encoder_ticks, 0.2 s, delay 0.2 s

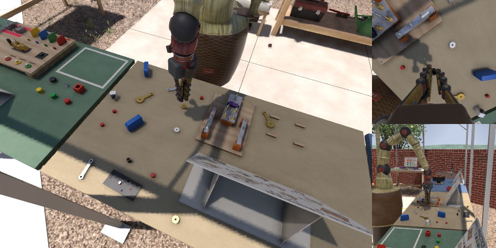R joints 16 8 40 108 -1 23 -54, 451 -120 948, 1 -1 -100, 64 -77 1, 10. Torso joints 315. Base. Camera 950 -89 1501, -55 -1 -83, -7 100 4
2226,2137,2501,3280,2031,2314,1430,10,315,0,0,2048

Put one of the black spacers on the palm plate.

2038,2066,2505,3355,2046,2310,1789,0,315,0,0,2048
